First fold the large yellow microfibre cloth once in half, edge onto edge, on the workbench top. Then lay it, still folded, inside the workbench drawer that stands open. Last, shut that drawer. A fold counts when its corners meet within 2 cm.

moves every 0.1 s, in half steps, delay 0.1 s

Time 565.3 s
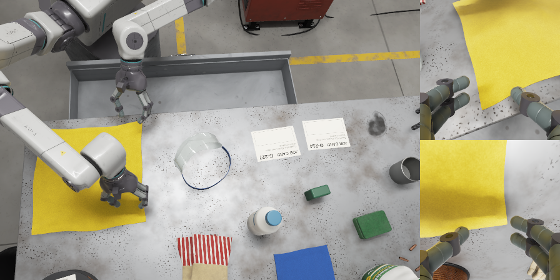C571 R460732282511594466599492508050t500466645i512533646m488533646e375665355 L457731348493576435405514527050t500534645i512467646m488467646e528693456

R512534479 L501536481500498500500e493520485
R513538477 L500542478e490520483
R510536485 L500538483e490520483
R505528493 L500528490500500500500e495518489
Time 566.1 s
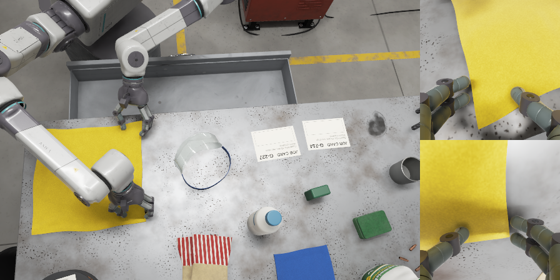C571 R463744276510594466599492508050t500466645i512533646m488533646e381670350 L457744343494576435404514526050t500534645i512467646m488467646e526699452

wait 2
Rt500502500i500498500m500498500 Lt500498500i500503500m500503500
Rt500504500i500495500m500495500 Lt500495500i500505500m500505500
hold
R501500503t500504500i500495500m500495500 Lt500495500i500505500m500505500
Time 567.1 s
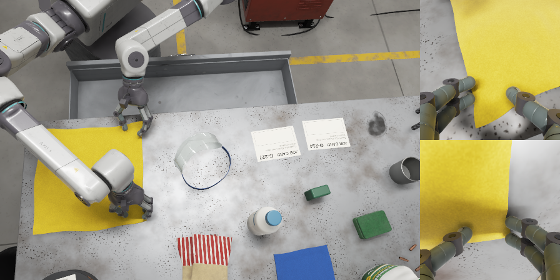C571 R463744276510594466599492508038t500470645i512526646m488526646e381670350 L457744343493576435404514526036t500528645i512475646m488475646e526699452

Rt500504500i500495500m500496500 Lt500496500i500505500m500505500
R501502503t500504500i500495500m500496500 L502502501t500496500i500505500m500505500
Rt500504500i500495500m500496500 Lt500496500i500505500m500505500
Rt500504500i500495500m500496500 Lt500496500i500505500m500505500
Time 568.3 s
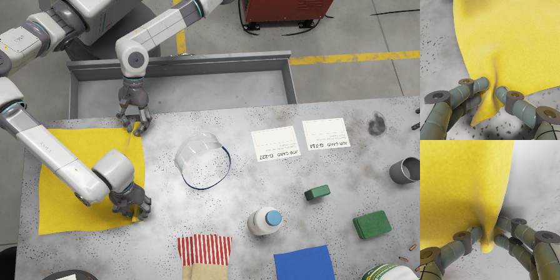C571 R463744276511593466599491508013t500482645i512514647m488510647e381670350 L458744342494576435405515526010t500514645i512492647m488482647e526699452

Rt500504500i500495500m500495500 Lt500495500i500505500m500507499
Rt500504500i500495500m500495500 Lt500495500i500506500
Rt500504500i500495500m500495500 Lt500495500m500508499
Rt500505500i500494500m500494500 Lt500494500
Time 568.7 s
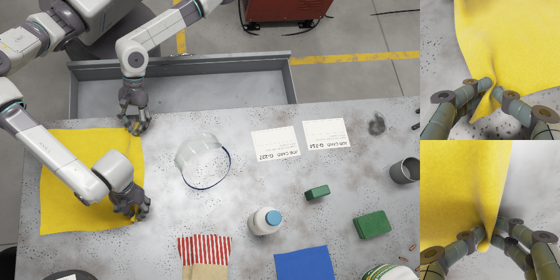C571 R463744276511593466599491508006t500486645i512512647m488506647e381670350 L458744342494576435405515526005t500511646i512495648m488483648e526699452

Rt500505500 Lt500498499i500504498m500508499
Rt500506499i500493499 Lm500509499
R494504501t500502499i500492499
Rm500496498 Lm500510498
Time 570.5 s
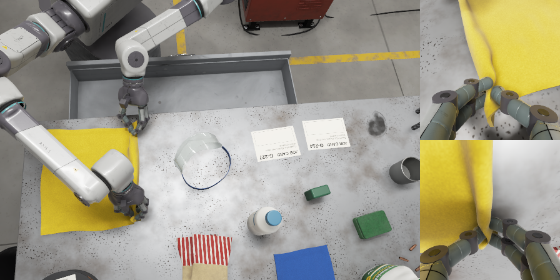C571 R463744276511594466599491508000t500488646i512505646m488504648e381670350 L458744342494576435405515526000t500510646i512496648m488493647e526699452

R520452506t500521489i500485492m500481490e521502495 L521456505t500477487i500521489m500519490
R526438508t500515493i500490495m500486493e523506491 L529444508t500482491i500516492m500515493
R532436507t500513494i500491496m500487494e530510489 L532438507501500503500t500487494i500512494m500511495
R537436506e541506490 L537436506
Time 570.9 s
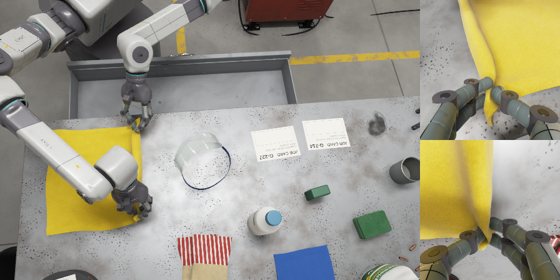C571 R468734277511594466599491508000t500488646i512505646m488504648e384670350 L462735343494576435404514526000t500510646i512496648m488493647e529695455

R546438507e550508488 L547440506
R553440507500498500500e559514485 L554442506
R563442507e572518487 L563442507
R565446508e577520490 L566446507
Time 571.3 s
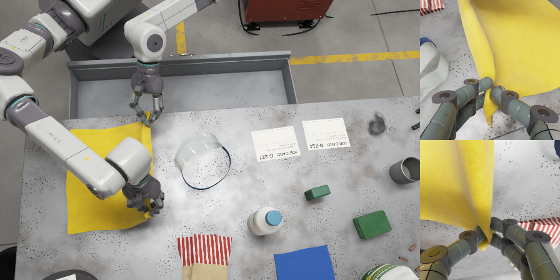C571 R478721277511594467599492509000t500487646i512505647m488504648e394671348 L473722343493576435404513526000t500510646i512496648m488493647e533692461

R565448508499500502500e581524492 L563448507
R553454507e573520497 L553456505
R534468507e556514500 L535468505
R518482505e536514501 L518482505
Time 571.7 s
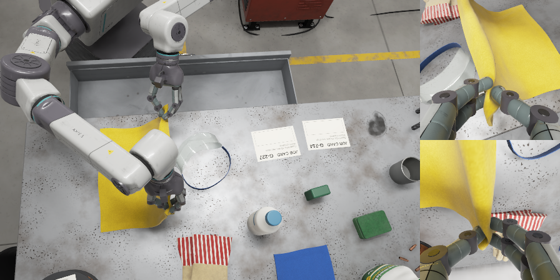C571 R491711278510594467599492509000t500487646i512505647m488504648e407674347 L486712344493576435404513526000t500510646i512496648m488493647e535690465

R507492505
hold
hold
hold
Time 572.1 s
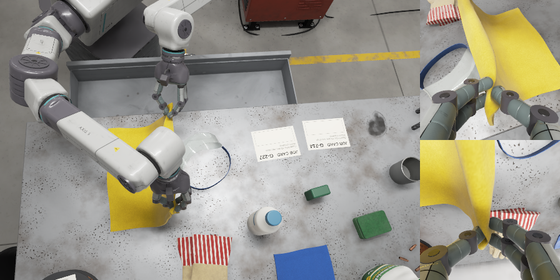C571 R493710278510594467599492509000t500487646i512505647m488504648e408674348 L487711344493576436404513526000t500510646i512496648m488493647e535690465

hold
L501498503
hold
hold
hold
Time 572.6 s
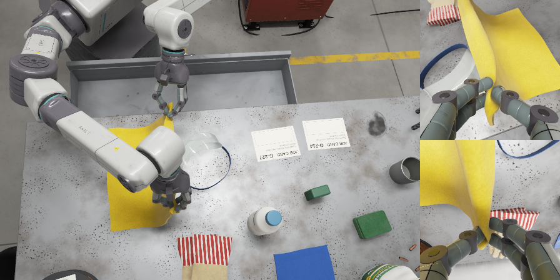C571 R493710278510594467599492509000t500487646i512505647m488504648e408674348 L487711344493576436404513526000t500510646i512496648m488493647e535690465

R491502503 L489502502
R480508501 L478508500
R463518497 L460516494
R452524496501500498500 L447522493
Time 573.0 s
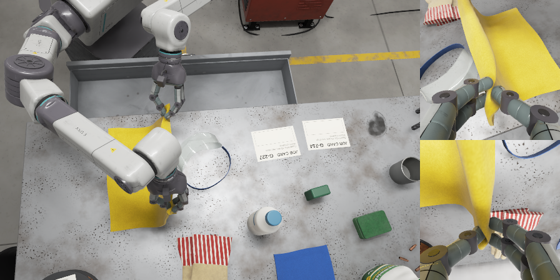C571 R490712278510594467599492509000t500487646i512505647m488504648e406674347 L484713343493576435404513526000t500510646i512496648m488493647e535690464

R443530495 L437528493e475500473
R440532495 L435530492498498499500e472500471
R447534495 L442532492
R453540497 L450540495
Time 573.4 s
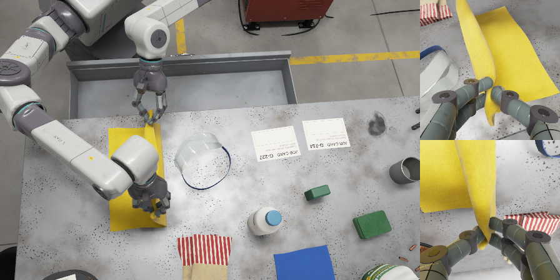C571 R477720276511594467599491509000t500487646i512505647m488504648e390677344 L470721341494576435404514525000t500510646i512496648m488493647e528690457

R465542498 L463540497
R473544501 L473546501
R477548501 L477548501
R480546501 L480548501e493520485
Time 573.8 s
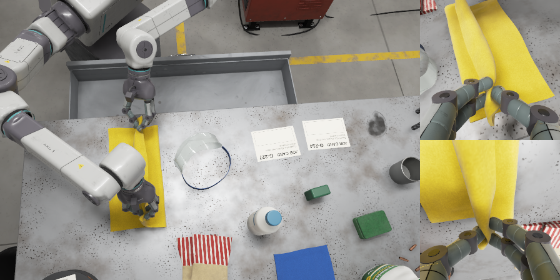C571 R471730275511594467599492509000t500487646i512505647m488504648e384680343 L463730340494576435404514525000t500510646i512496648m488493647e527693454

R482544502 L482544502e494516488
R482540502 L482540502e494518488
R486532503500498500500e492522490 L488532504
R493516503 L493518503
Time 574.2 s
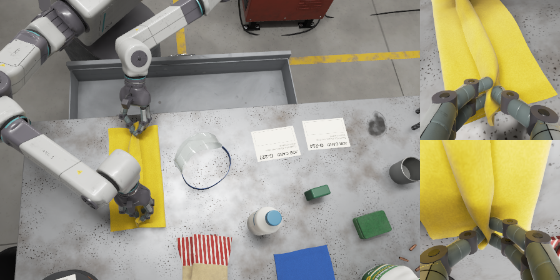C571 R467739275511594467599492509000t500487646i512505647m488504648e379683342 L459739340494576435404514525000t500510646i512496648m488493647e525697452

R495508504 L496508502
hold
hold
hold
R503486502 L503488502
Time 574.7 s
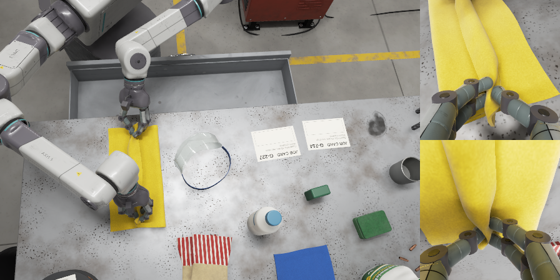C571 R466742275511594467599491509000t500487646i512505647m488504648e377685341 L459741340494576435404514525000t500510646i512496648m488493647e525698452

R508476503 L507476505
R513460506 L514460505
R517446507 L518448505
R522436508 L523438506
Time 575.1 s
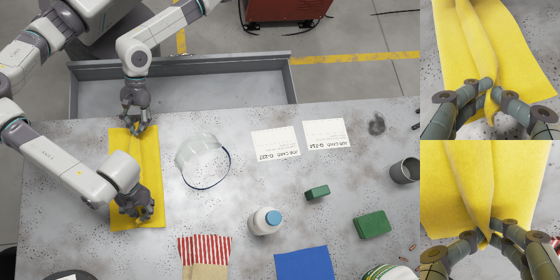C571 R468736275511594467599491509000t500487646i512505647m488504648e380682342 L461736340494576435404514525000t500510646i512496648m488493647e526696453

R524434507 L522434508e500476510
R523432506 L523434506e499474512
R523434506 L523434506
R515446506 L515446506
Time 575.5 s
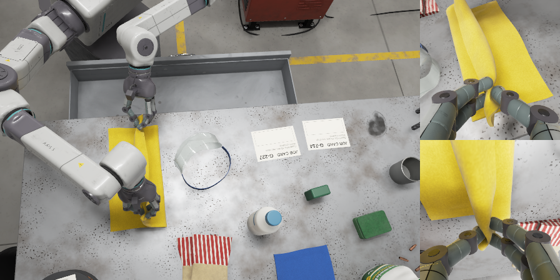C571 R474722276511594467599492509000t500487646i512505647m488504648e387677344 L466722340494576435404514525000t500510646i512496648m488493647e527690456

R507464505 L508466506
R492488502 L494490501
R480510501 L480512501
R473530501e479524488 L471530500
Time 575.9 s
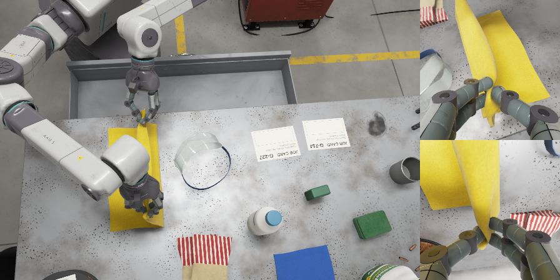C571 R474717276511594467599492510000t500487646i512505647m488504648e387676345 L467718341494576435404514525000t500510646i512496648m488493647e526689456

R473538501 L473538501
R476546500 L476544500e491516484
R479544502 L480544501e492512487
R479546502 L479548502
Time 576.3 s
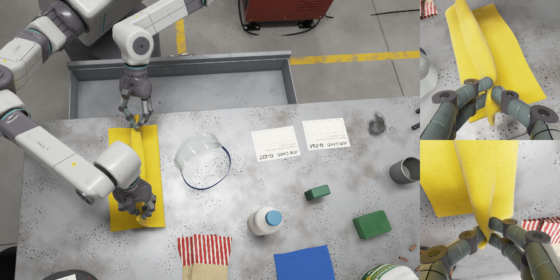C571 R469725275511594467599491509000t500487646i512505647m488504648e382680343 L462725340494576435404514525000t500510646i512496648m488493647e525692454

R478550500 L481552504
R483546500 L483544500
R483540503 L484540501
R486528503 L486530503
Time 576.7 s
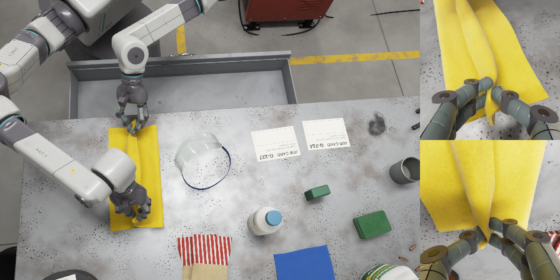C571 R465738275511594467599491509000t500487646i512505647m488504648e376685342 L457737340494576435404514525000t500510646i512496648m488493647e524697451

R491516503 L493518503
L498506503e495498497
R498500503 Le497498498
hold
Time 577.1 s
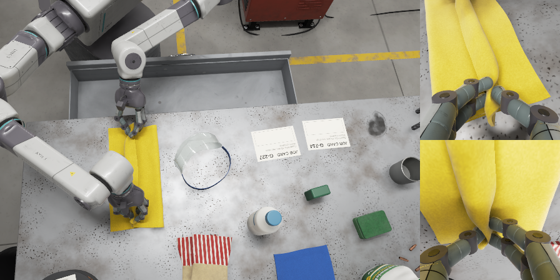C571 R463741275511594467599491509000t500487646i512505647m488504648e374686342 L456741340494576435404514525000t500510646i512496648m488493647e523697450

hold
Ri500491496m500488494 Lt500487494m500511495
Rt500505496i500500498m500497497 Lt500496497i500503497m500502498
Rt500490499i500516500m500515499 Lt500512500i500485500m500486500
Rt500480500i500523500m500527499 Lt500523500i500480499m500481499
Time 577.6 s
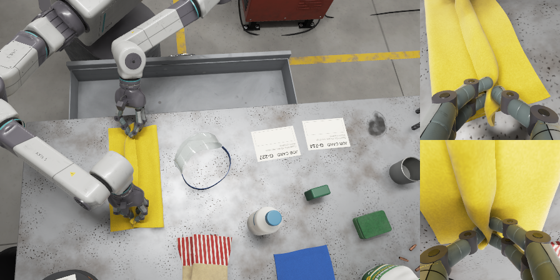C571 R463741275511594467599491509001t500487646i512506646m488504648e374686342 L456741340494576435404514525000t500510646i512495647m488493647e523697450

Rt500478501i500523501m500527500 Lt500524501i500472500m500477500
Rt500485500i500517500m500519500 Lt500516500i500480500m500482500
Rt500494500 Lt500506500i500488500
Lm500495500
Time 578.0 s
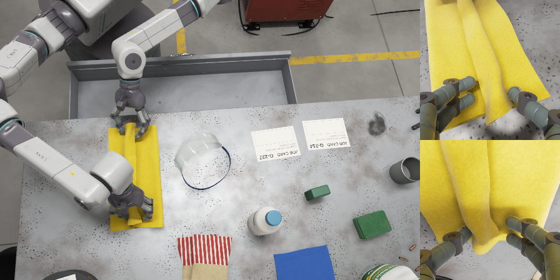C571 R463742275511594467599491509048t500466645i512530647m488531647e374686342 L456741340494576435404514525047t500534646i512469647m488470647e523697450

Rm500501500 L498496503
R495496504499500502500 L493496503499500502500
R489496502498500506500 L489496502499500504500
R481494499499500509500 L483494500499500509500
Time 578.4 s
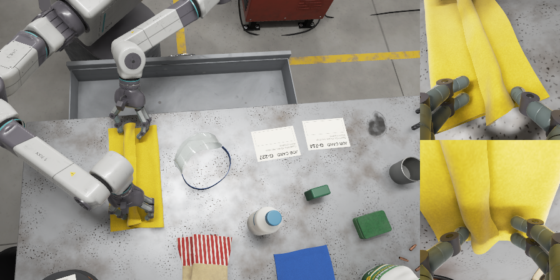C571 R463741275511594467599492509050t500466646i512533646m488533647e374686342 L455741340493576435404513525051t500535646i512467647m488467647e523697450

R476492500498500511500 L478494500499500512500
R474492502499502512500 L474494499498500513500
R474492502499502512500 L473494501498500513500
R471494500498500513500 L473494501498500513500
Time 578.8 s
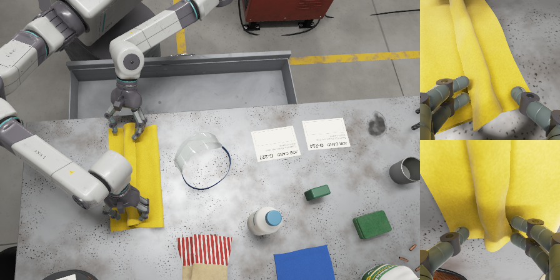C571 R458741274504594466600499509050t500466646i512533646m488533647e374684342 L451741339488575435403506525051t500535646i512467647m488467647e523699449

R471496500498500513500 L473494501498500513500
R471494500498500513500 L473494501498500513500
R471492500498500513500 L473494501498500513500
R468492500498500513500 L471494500498500511500
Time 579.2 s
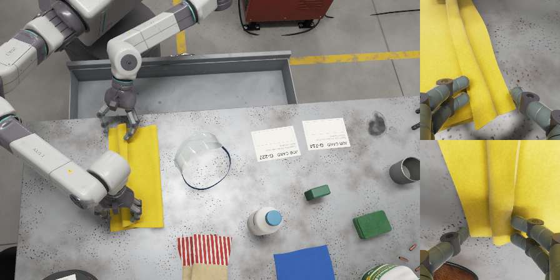C571 R451741274494593465599510509050t500466646i512533646m488533647e374683343 L444740338480572434403495525051t500535646i512467647m488467647e522703447

R468494500498500513500 L470496498498500511500e488510489
R467494499498500511500e499506497 L470496498498500511500
R467492499499500509500 L470496498499500509500
R467492499500500507500 L470494498500500507500
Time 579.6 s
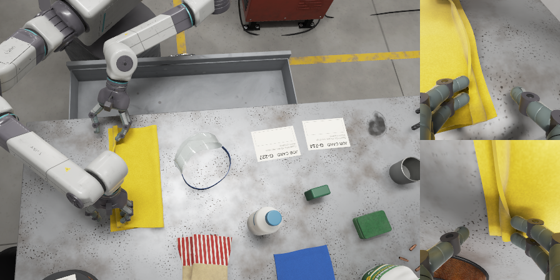C571 R445740273487592464598518509050t500466646i512533646m488533647e372683344 L438740338475570433404489525051t500535646i512467647m488467647e520704446

R470486501500500507500 L471486500498500506500
R479476502 L481476504
R491466503499500497500 L489468505499500497500
R505470503500500486500 L504472508502500487500e486470500
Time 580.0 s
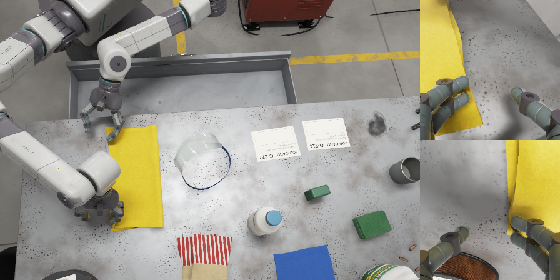C571 R439738272483592464597522509050t500466646i512533646m488533647e369683345 L433737337472568433404485525051t500535646i512467647m488467647e518705444

R515480506503500478500 L516482511503500478500
R523488506503500471500 L525488513503500471500
R527492507503500468500 L529492515504500466500
R524494507502500472500 L525494513503500471500
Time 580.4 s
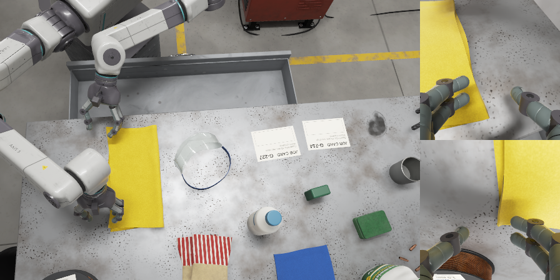C571 R442734273496594465599507509050t500466646i512533646m488533647e365685345 L436734339482573434403499525051t500535646i512467647m488467647e515698445

R517494504501498481500 L518496510502500480500
R509496504501480496500 L510496507
R502496504496458512500
R499496504491434523500
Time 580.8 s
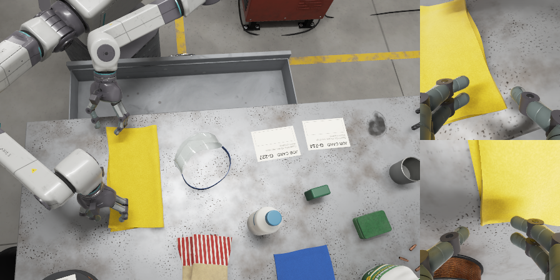C571 R447733273511594467598495519050t500466646i512533646m488533647e362689344 L440733340494576435404514525051t500535646i512467647m488467647e513693445

R499496504490416529500
R498496503488406531500e505508493
R498496503488400535500
R498496503487398537500
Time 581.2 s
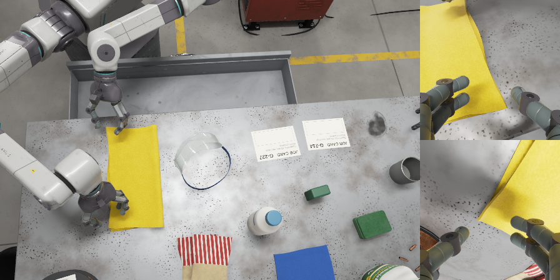C571 R447733273511594467573515567050t500466646i512533646m488533647e361690344 L440733340494576435404514525051t500535646i512467647m488467647e513693445

R501496503487398537500
R501496503487396537500e508506496
R499496504487396537500
R498496503488398535500
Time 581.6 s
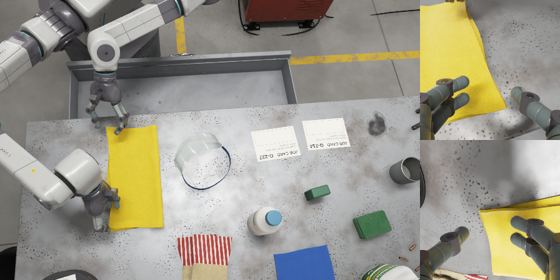C571 R447733273511594467500533594050t500466646i512533646m488533647e361690344 L440733340494576435404514525051t500535646i512467647m488467647e513693445

R499494502488396535500
R499496504487396537500
R499496504487398537500e506506495
R501496503487404533500
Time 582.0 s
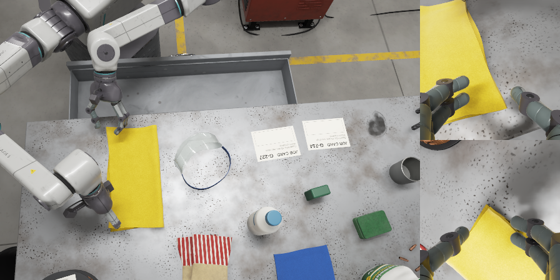C571 R446733273511594467428530562050t500466646i512533646m488533647e361691344 L440733340494576435404514525051t500535646i512467647m488467647e513693445

R499498502490414529500
R498496503491432523500
R499494504493452517500
R499496504496474509500
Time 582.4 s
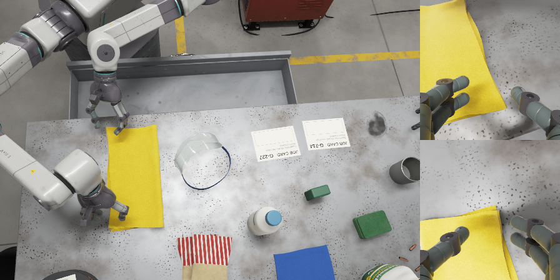C571 R446733273511594467401513504050t500466646i512533646m488533647e361692343 L440733340494576435404514525051t500535646i512467647m488467647e513693445

hold
hold
R507504505500500507500 L506504499
R515512506499498516500 L512514496501498498500
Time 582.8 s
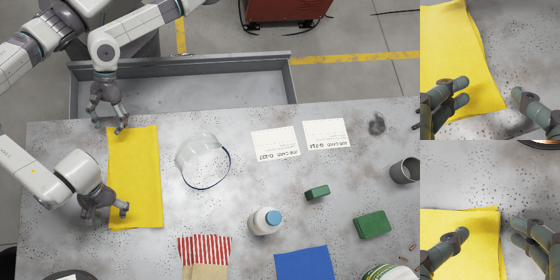C571 R447734273511594467401509492050t500466646i512533646m488533647e362691343 L440733340494576435404514525051t500535646i512467647m488467647e513693445

R525524505498496520500 L520526492
R528530505497496522500 L521532490500498500500
R519530504496498517500 L516530491e502512497
R509526501499498509500 L507526493e498508496
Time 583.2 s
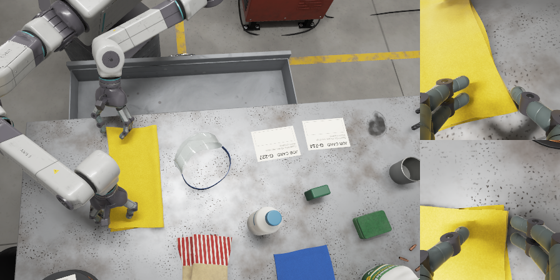C571 R452740273497594466401493489050t500466646i512533646m488533647e372686342 L444740338495576435404514524051t500535646i512467647m488467647e514696445

R500518500 L499516494e494514491
R497512501 L497512498
hold
L501502503
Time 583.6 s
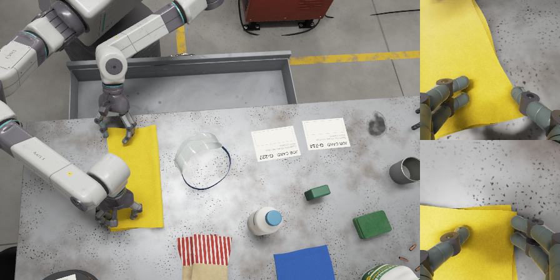C571 R452743273496594465401492489050t500466645i512533646m488533647e373687342 L444744336495576435404514524051t500534646i512467647m488467647e514697444

hold
hold
Rt500503500i500498500m500497500 Lt500497500i500503500m500503500
Rt500505500i500495500m500495500 Lt500494500i500505500m500505500
R497504501m500495500 Li500506500
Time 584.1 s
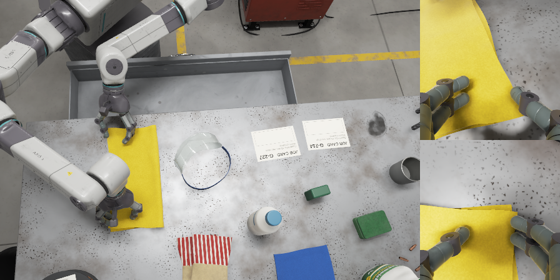C571 R452743273496594465401492489049t500467645i512532646m488532647e373687342 L444744336495576435404514524049t500533646i512468647m488467647e514698444

Rt500505500i500495500m500495500 L500500500t500494500i500506500m500505500
R496502502t500505500i500495500m500495500 Lt500494500i500506500m500505500
Rt500505500i500495500m500495500 Lt500494500i500506500m500505500
Rt500505500i500495500m500495500 Lt500494500i500506500m500505500
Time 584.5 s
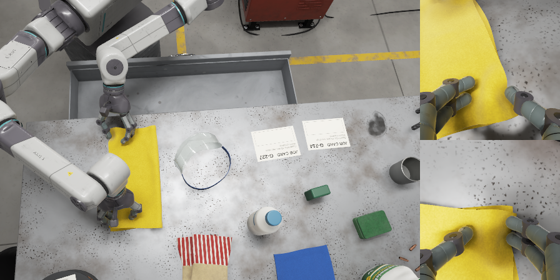C571 R452744273497594465401492489038t500471645i512526646m488527647e373687341 L445744336495576435404514524037t500526646i512475647m488470647e514698444

Rt500505500i500495500m500495500 L498502503500500500500t500494500i500506500m500505500
R497504501t500505500i500495500m500495500 Lt500494500i500506500m500506500
Rt500505500i500496500m500494500 L496502502t500494500i500506500
R496502502t500505500i500495500m500495500 Lt500494500i500506500m500502500
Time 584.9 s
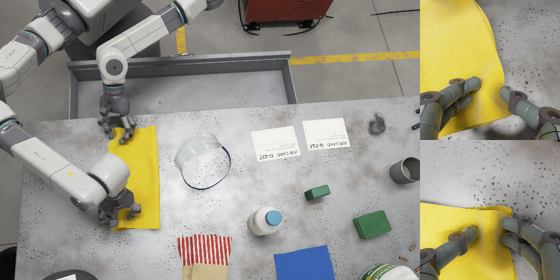C571 R452744273496594465401492489027t500476645i512520646m488522647e373687341 L445744336496576435404515523024t500518646i512482647m488471647e513698444

Ri500495500m500494500 Lt500494500i500506500m500501500
Rt500505500m500494500 Lt500494500i500506500
Ri500495500m500494500 Lt500494500i500506500
R499504502t500505500i500495500m500494499 Lt500494499i500507499
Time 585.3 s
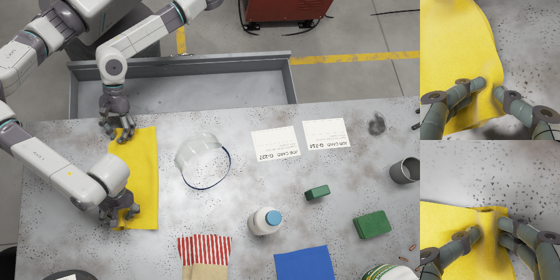C571 R452744273496594465401492489018t500481645i512516646m488517647e373687341 L444744336496576435404515523015t500512646i512488647m488470647e513698444

Rt500505500i500495500m500494499 Lt500493499i500507499
Ri500495500m500494499 Lt500493499i500507499
R496502502t500504500i500495500 L499504502i500507499
Rt500505500i500495500m500495500 Lt500494497i500506497m500505499
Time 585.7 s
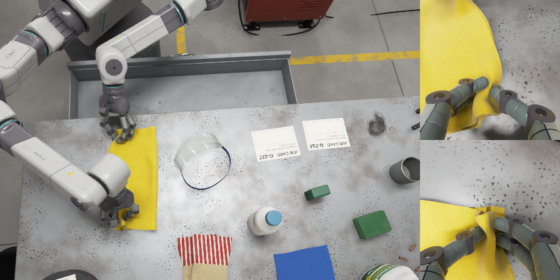C571 R452744273496594465401492489010t500484646i512511647m488513647e373687341 L445744336496576435404515523011t500508647i512490648m488471647e513698444

Ri500494500m500494500 L499502502t500484492i500514493m500513497
R499504502t500501500i500494500 Lt500476486i500521489m500520494
Rt500500499i500493499m500498499 Lt500474484i500523488m500522493
Ri500493499 Lm500517495
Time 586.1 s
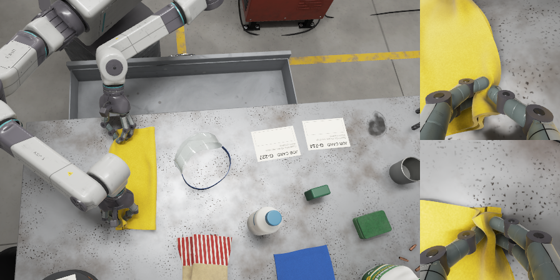C571 R452743273496594465401492489007t500485646i512506648m488512648e373687342 L445744336496576435404515523003t500505645i512491647m488479645e513698444

R499504502t500511496i500492496m500490496 L496504502
R498502503t500521491i500486492m500483493 Li500523489
Rt500527486i500481488m500477490
hold
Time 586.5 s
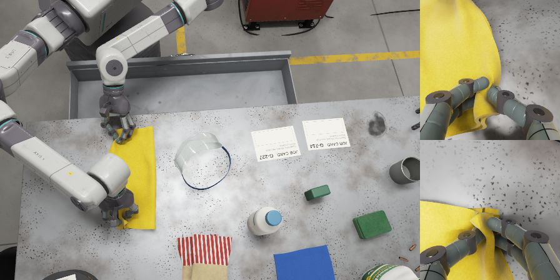C571 R452744273496594465401491489001t500488645i512504646m488508646e373687342 L445744335496576435404515523003t500505645i512491647m488479644e513698444

R497502501i500482490m500481491
hold
hold
R499504502
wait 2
R502492504 L501492506
R505476506 L504478508
R514454512 L512454511
